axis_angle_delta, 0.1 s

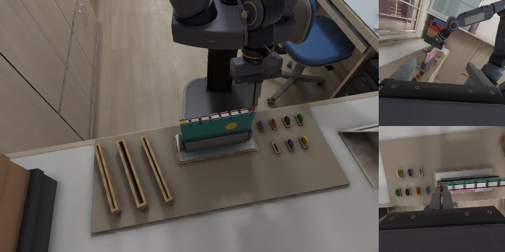R 518 19 202, 32 7 -95, 20 -98 0, 4. L 294 341 338, 48 -88 -7, -83 -47 31, 110. Camera 887 -114 684, -52 -5 -85, -3 100 -4

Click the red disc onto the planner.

right position: -0.1 -0.1 -0.1; gripper: 0.0
left position: 0.0 0.0 0.0; rotation: 0.74 -0.67 0.11 0.1
